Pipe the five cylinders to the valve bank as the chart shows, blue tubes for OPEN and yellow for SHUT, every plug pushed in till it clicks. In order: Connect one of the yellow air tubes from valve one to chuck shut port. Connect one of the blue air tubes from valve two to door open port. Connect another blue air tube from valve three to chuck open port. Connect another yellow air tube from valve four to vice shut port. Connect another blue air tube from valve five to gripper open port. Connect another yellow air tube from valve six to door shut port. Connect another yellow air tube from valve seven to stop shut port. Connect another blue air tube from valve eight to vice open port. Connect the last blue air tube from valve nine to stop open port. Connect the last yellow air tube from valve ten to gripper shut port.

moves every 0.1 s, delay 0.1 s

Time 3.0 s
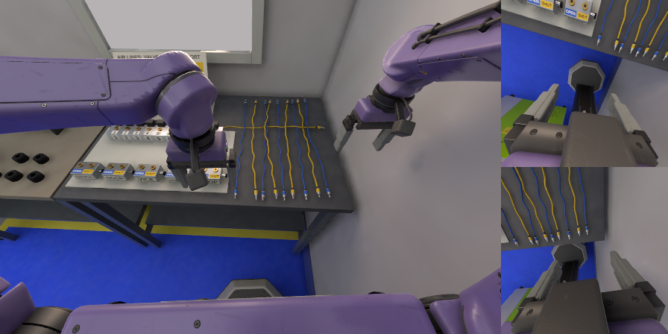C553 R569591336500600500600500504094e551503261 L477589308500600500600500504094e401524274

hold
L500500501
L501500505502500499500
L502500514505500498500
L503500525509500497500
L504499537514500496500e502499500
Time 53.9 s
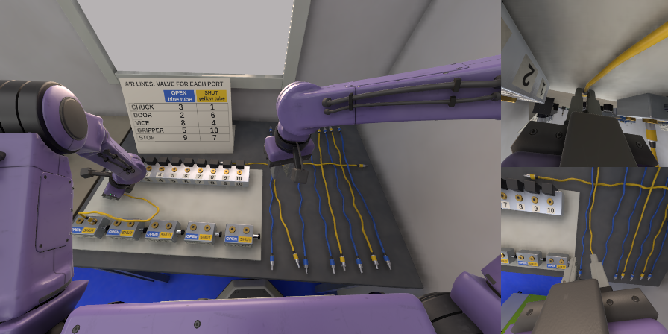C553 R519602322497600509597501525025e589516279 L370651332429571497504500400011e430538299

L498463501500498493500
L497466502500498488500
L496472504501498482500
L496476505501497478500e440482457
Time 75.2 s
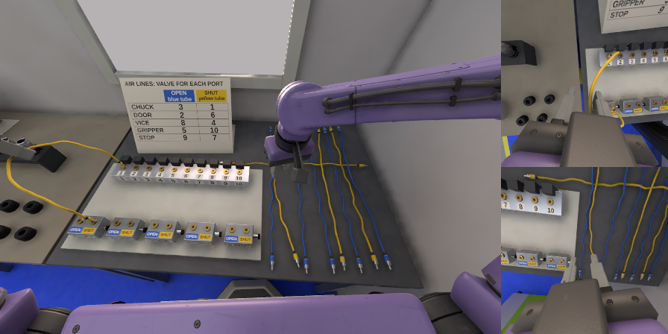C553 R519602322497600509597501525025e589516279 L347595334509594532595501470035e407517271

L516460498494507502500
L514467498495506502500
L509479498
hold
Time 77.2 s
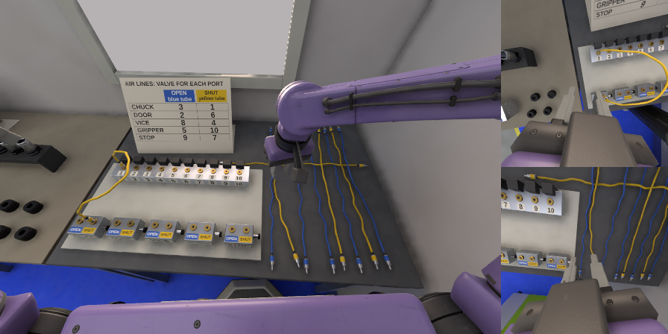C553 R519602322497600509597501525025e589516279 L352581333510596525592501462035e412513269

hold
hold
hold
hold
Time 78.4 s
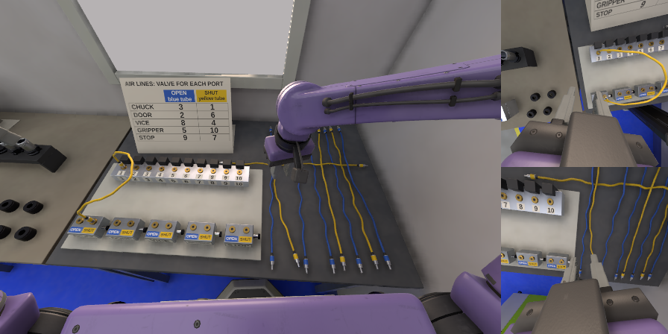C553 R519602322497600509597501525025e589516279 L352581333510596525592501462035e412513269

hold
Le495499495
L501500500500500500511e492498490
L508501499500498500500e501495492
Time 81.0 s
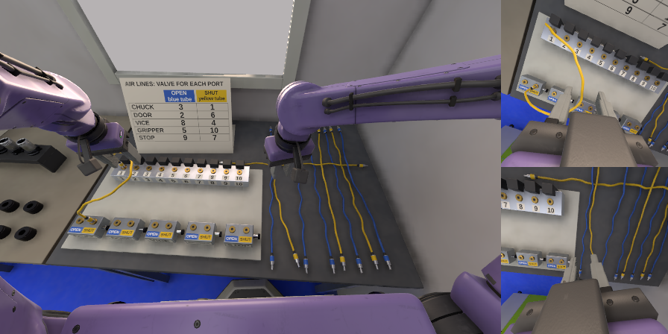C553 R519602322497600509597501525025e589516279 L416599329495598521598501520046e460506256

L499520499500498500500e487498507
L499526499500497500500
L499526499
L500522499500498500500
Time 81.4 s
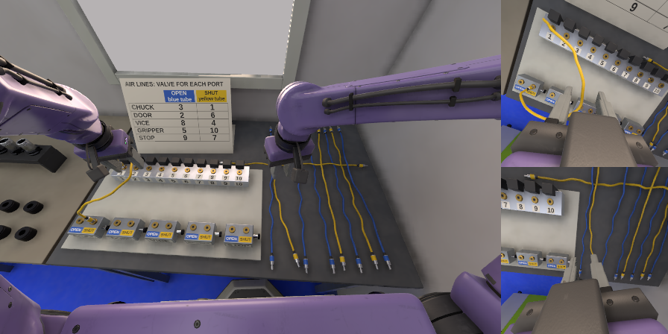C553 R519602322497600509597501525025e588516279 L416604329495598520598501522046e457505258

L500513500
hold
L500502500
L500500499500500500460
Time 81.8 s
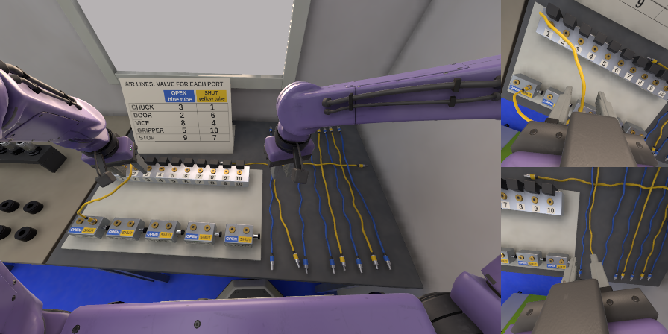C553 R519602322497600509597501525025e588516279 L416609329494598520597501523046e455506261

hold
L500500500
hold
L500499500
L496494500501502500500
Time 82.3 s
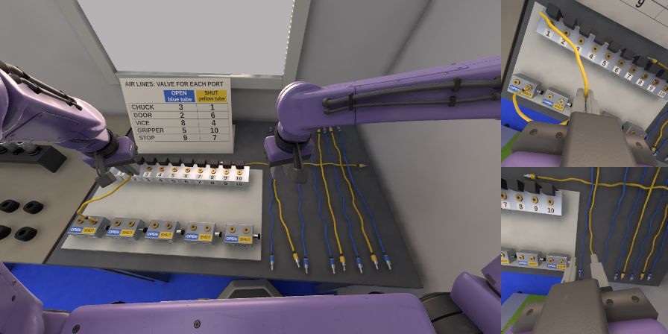C553 R519602322497600509597501525025e589516279 L416610329494598520597501523005e455506261

L490488501502503500500
L481479502503506500500
L473472503504507500500
L465467504504509501500
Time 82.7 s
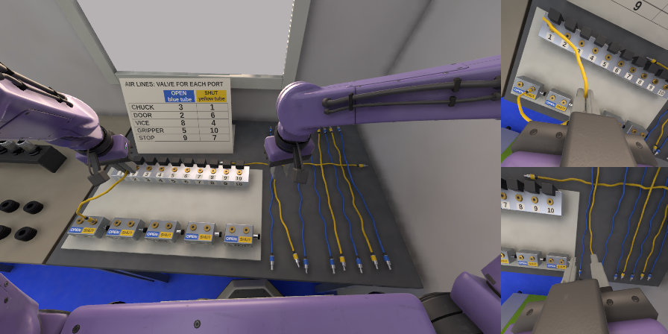C553 R519602322497600509597501525025e588516279 L413607329495597522598500520005e453505259

L461468503504509501500e480495491
L458470503504509501500e480497495
L457473503505509501500e480498498
L455477503505509501500e480500504
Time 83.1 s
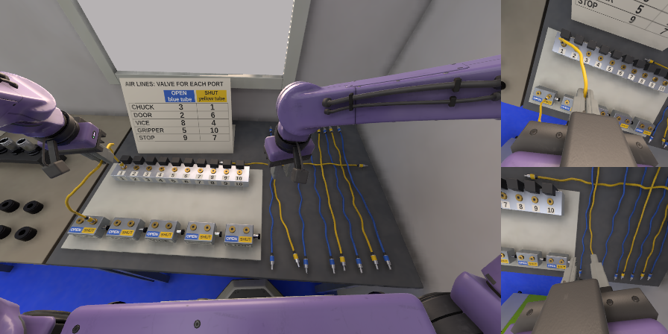C553 R519602322497600509597501525025e589516279 L402596331497596527599500511005e446503256

L453481503504508500500e482502510
L453485503504507500500e483505516
L454489503503506500500e484506520
L460493503503505501500e487507520
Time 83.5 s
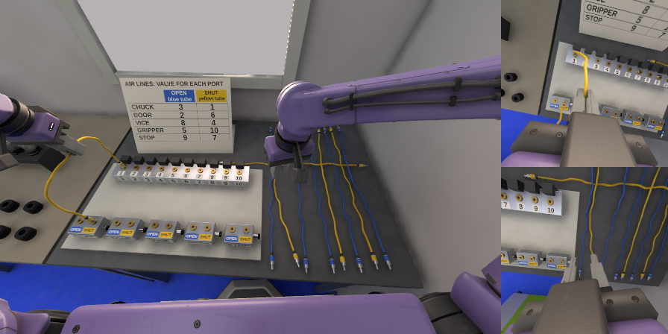C553 R519602322497600509597501525025e589516279 L387589331500595532600500501005e440503258

L468496503502504501506e489507518
L475499502502503501500e489506513
L479501501501503500500e487505510
L476504501501503500500e480505508
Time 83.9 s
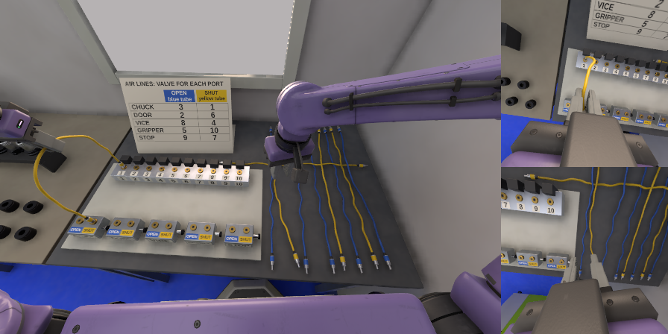C553 R519602322497600509597501525025e589516279 L375587332501594534600500496011e436505264

L470507502500503500500
L466510502500504500500
L464513502500504500500
L464515500500504501500
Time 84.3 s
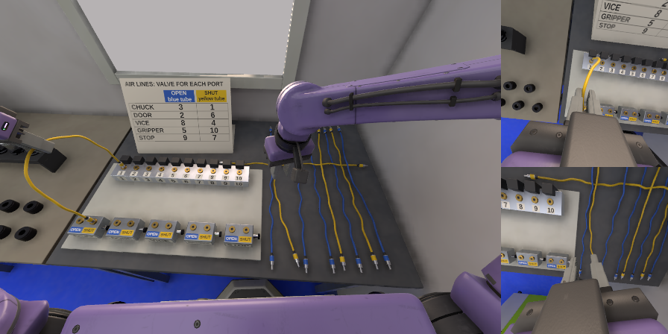C553 R519602322497600509597501525025e588516279 L367589333503594534600500492011e428507267

L465518500500504501500
L468520500500504501500
L470521501500504500500
L473523501500503500500
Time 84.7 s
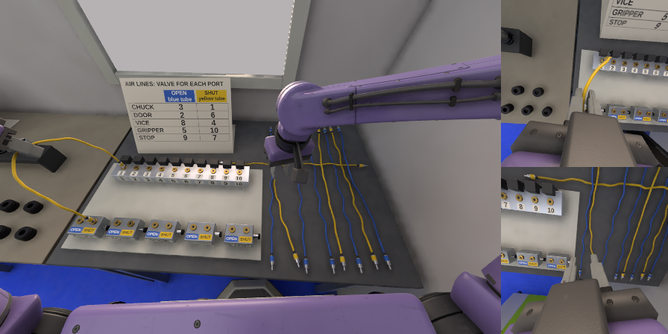C553 R519602322497600509597501525025e589516279 L355595333504594534599500487011e417512269

L476523501
L478524501501502501500e480517509
L480523501501502501500
L483520501
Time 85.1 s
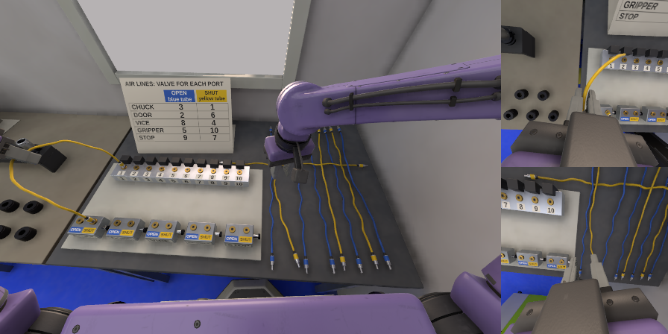C553 R519602322497600509597501525025e589516279 L347602333506594534599500484011e408517271

L486516501500501500500
L491510501500501500500
L496505500
hold
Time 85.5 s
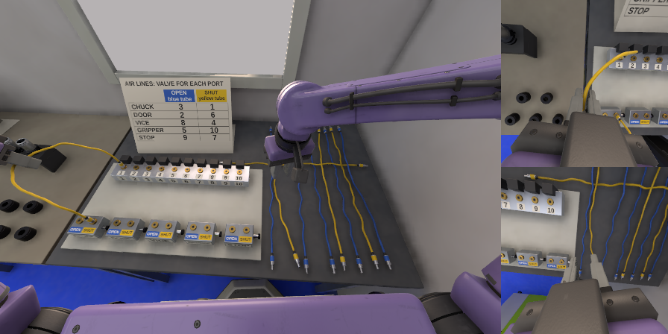C553 R519602322497600509597501525025e589516279 L342608333506594534598500482011e403521273

hold
hold
hold
hold
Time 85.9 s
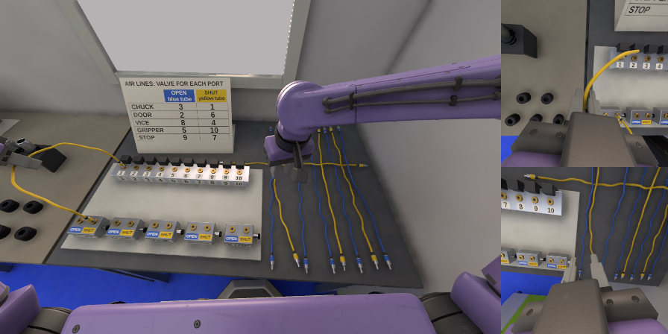C553 R519602322497600509597501525025e589516279 L342608333506594534598500482011e403522273

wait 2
L499499500500500500507
L498499500500500500518
L494499500
L492498500500500500510
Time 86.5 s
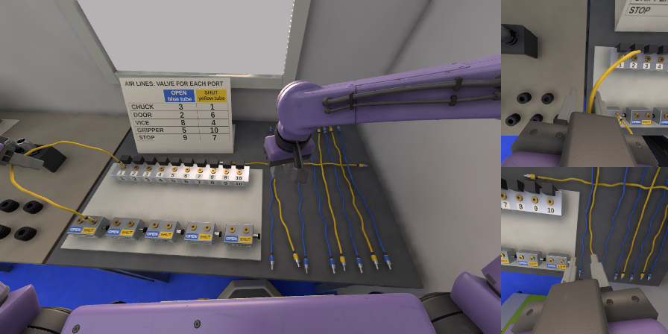C553 R519602322497600509597501525025e589516279 L341608334506594534598500482029e403522273

L492493500
L493487500500500500511
L497477500
L500470500
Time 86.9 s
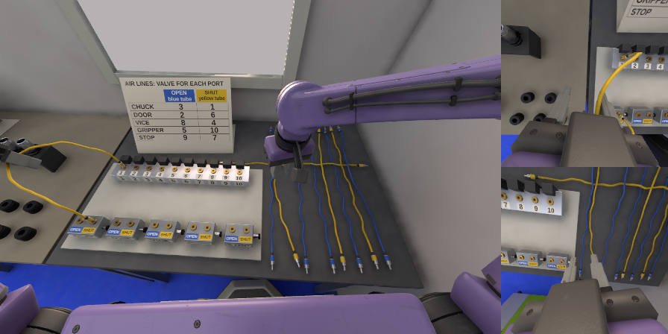C553 R519602322497600509597501525025e589516279 L339605333506594534598500482050e402522273

L503466499499502501500
L506466497498504501500
L509469493495508501500
L513472491492511502504e513491500
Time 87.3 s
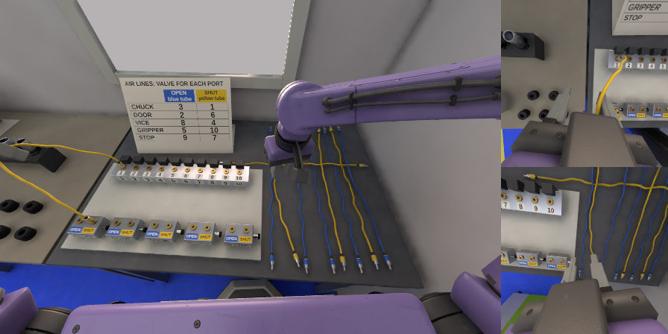C553 R519602322497600509597501525025e588516279 L340595333506594533598501480051e403520271

L516474489490515503500e515491502
L519476487488518504497
L521478486487519504500
L520479485487519505500
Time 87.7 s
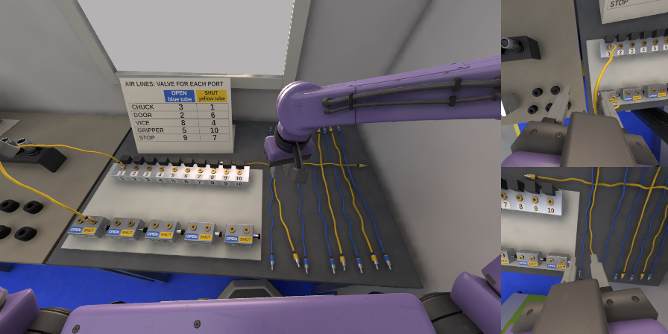C553 R519602322497600509597501525025e589516279 L345587330507597521593501464052e408517271

L518483487489516505500
L514487490492513504500
L509492494
hold
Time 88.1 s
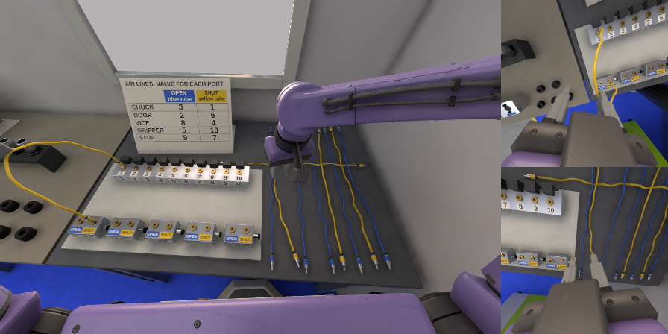C553 R519602322497600509597501525025e588516279 L350582326504599509585501448052e414514271

L501499499
hold
hold
hold
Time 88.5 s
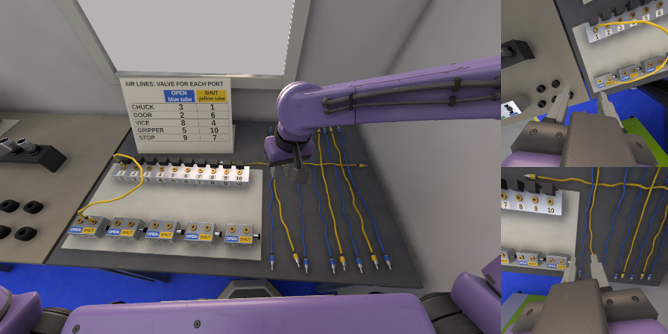C553 R519602322497600509597501525025e589516279 L351581325504600508584501447052e415513270

hold
hold
hold
hold
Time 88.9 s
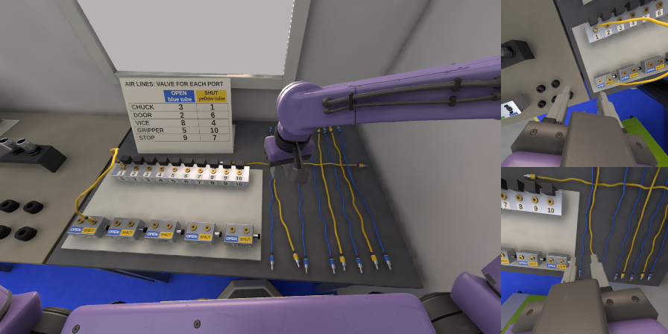C553 R519602322497600509597501525025e588516279 L351581325504600508585501447052e414513270

hold
hold
hold
hold
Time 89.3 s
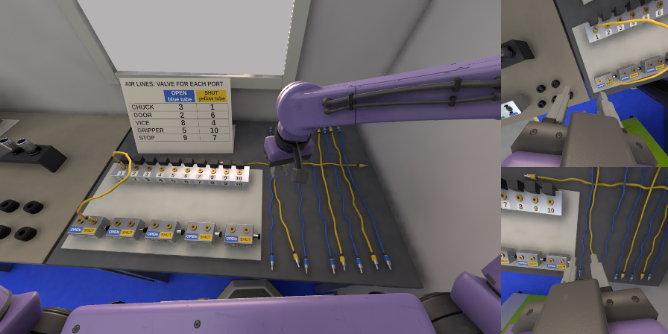C553 R519602322497600509597501525025e589516279 L351581325504600508585501447052e414513270

hold
R499500499500501500500 L505499501499504501473
R498500498499502499500 L511497503497508502500
R496501497498504499500 L521495506496514503500
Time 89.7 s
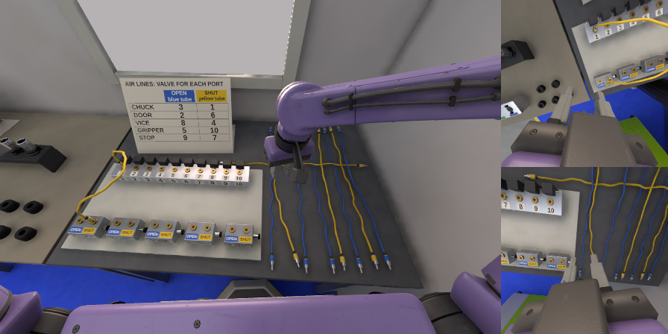C553 R519602322497600509597501524025e589516279 L352581326504600507584501445028e415513270

R494501496497506499500 L528494508495519504500
R492502494495508500500 L532493511494522505500
R491503493495509499500 L533493511494523506500e527495505
R489503491494510499500 L533493512494524507500
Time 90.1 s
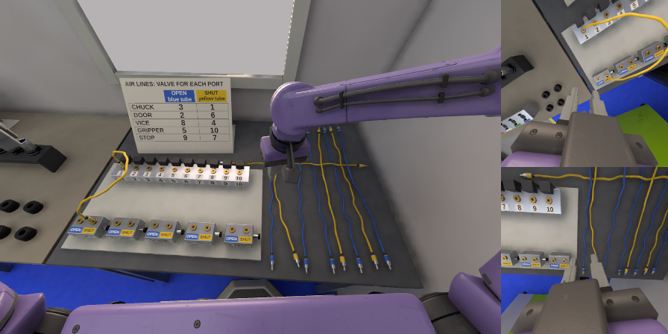C553 R517602321499600505598500518025e585515279 L360579328500600501571501429025e420512271

R488503491494510499500 L533494511495524507500
R487503491494510500500 L533494511495524507500
R487503491494510500500 L532493511496523507500
R488502491494511500500 L532492512496523507500
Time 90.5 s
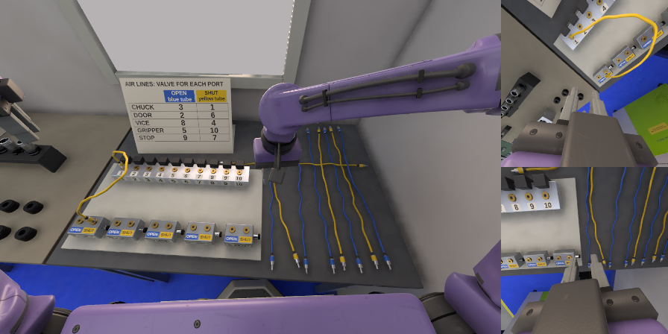C553 R513603318500600499600500506025e580514281 L371577332492600496549501413025e429510272

R488502491494511500500 L532491512497523508500
R488503491494511501500 L532492512497524508500
R488503491494510501500 L531492513498524508500
R489503492494509501500 L532492513498524508500e527498494
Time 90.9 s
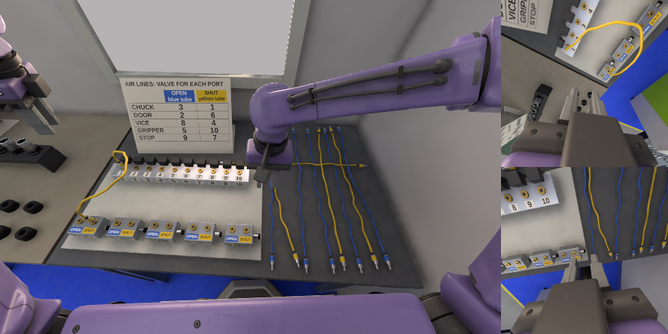C553 R509604315500600492600500494025e576514282 L381575336482598496524501403025e438508271

R491502493495508501500 L531492514499523508500
R493502495496506501500 L527493512499520507500
R495501496498505501500 L521495510500515505500
L513497505500509503500
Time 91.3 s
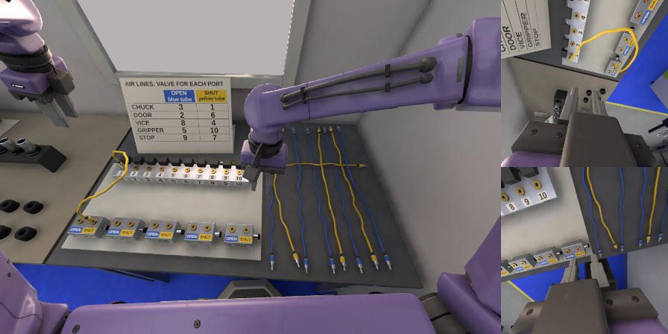C553 R506605313498599486599500485025e573514283 L391572341473596500500500400025e446508268

L506499502
hold
hold
hold
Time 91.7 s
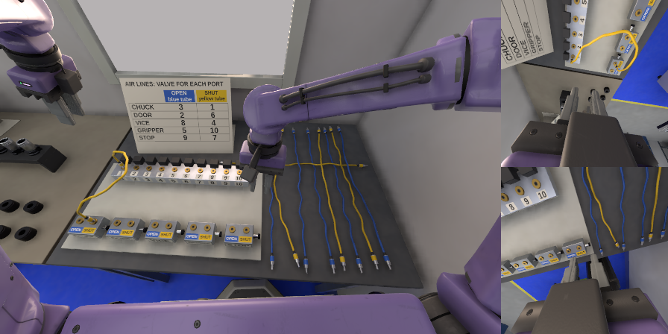C553 R506605312497599486599501484025e573514283 L393572342471596502494500400025e448507267

hold
B500500496
B499500487
B498500472
R502500500 L502499501 B498500457
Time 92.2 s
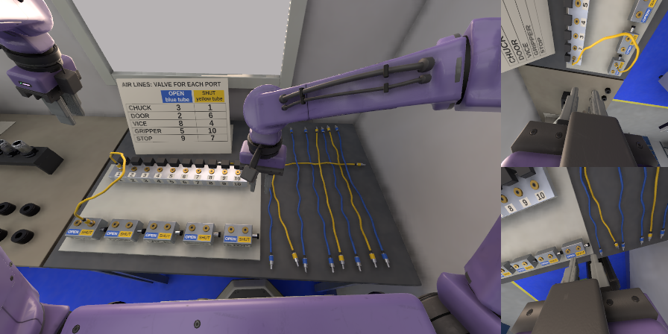C553 R506605312497599486599500484025e573514283 L393572342471596502494500400025e448507267

B497500443
L504499501 B496500434
R502500500 L503500501 B496500427
B496500423
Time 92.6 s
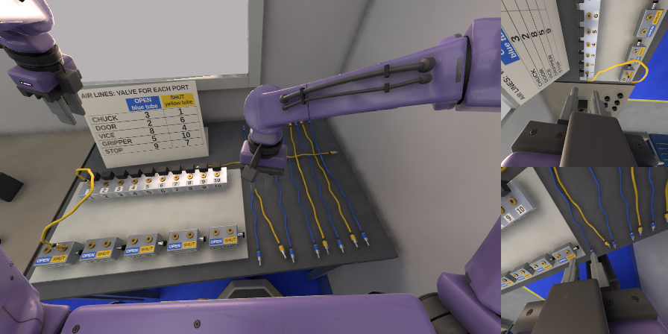C553 R506605312497599486599501484025e571514284 L393572342471596502494500400025e447507266

L500500500500501500500 B496500421
B496500424
B496500430
B496500439
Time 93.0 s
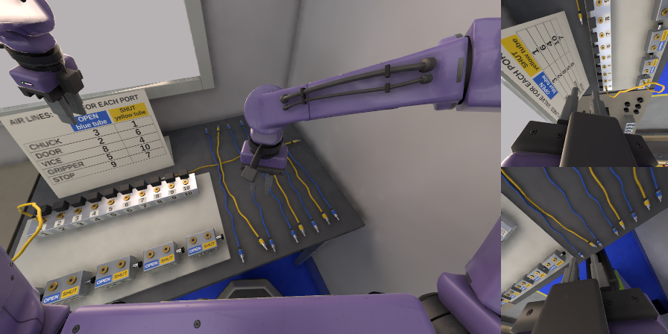C553 R506605312497599486599501484025e572514285 L393572342471596502493500400025e447508266

B497500450
B498500463
L498500499 B499500478
R498500500
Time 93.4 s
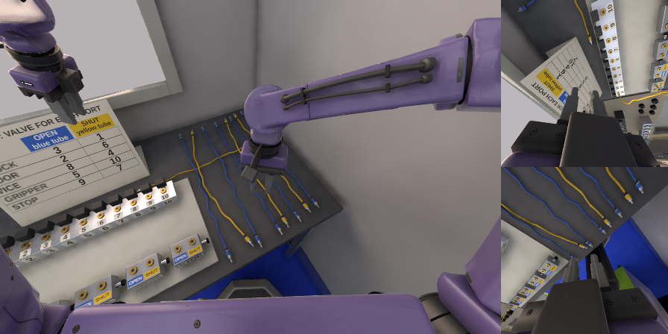C553 R506605313497599486599501484025e572514284 L393572342471596502493500400025e448508267

L497500498500499500500
Re501503503
hold
hold
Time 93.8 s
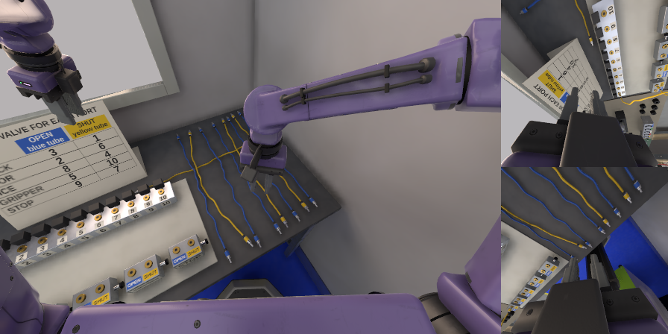C553 R506605312497599486599501484025e573514283 L393572342471596502494500400025e449507267

hold
hold
hold
R497503498498499500500 L502507506500503501500
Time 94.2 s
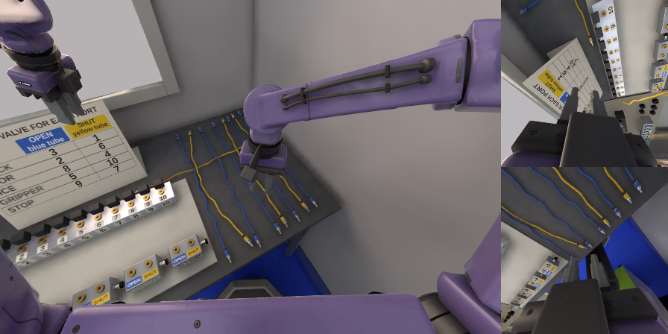C553 R506605312497599486599501484025e574514283 L393572342471596502494500400025e448507267

R494506495496497500500 L505515514501507503500
R488512491492494501500 L510527526501513506500
R483517487489491501500 L513537535501518508500
R479520484487489501500 L516543541502521510500
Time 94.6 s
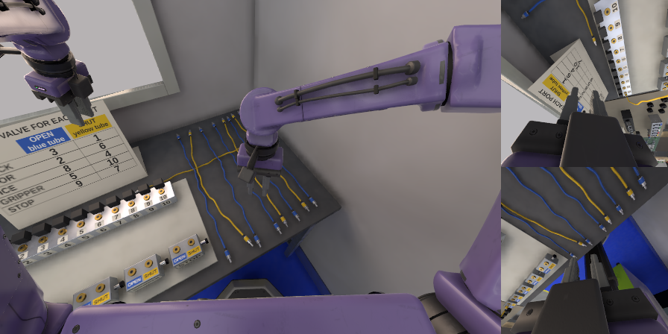C553 R504607311498598481599500487025e572516286 L395577347468595505486500401025e449509270

R478521484486488501500 L516545543503522510500
R477521483485487501500 L517545544504523510500e504515522
R478521482485487501500 L518544543505523509500e501516522
R478521482485488500500 L518544544505523509500e496516522
